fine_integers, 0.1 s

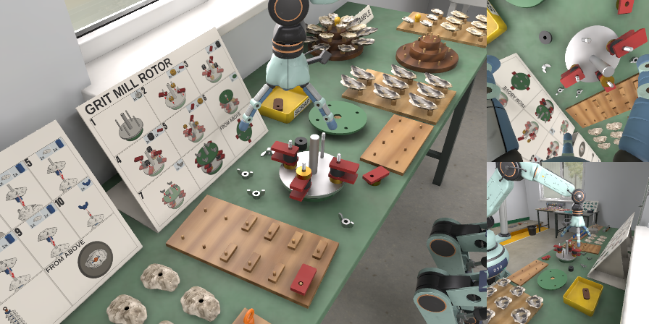R 515 203 899, 0 0 -100, -42 91 0, 142, tips 0 -103 132, 91 52 133, -91 52 133. Base. Camera 200 930 1441, 39 -66 -65, -88 -47 -6
51508,20323,89930,-6704,30664,9,14210,0,-10297,13232,9093,5233,13292,-9084,5235,13269,0,0,0

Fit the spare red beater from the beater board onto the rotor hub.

49252,24270,89826,-9138,30029,12,14210,0,-9140,14123,8261,4773,13870,-8192,4691,13899,-9,20,-1
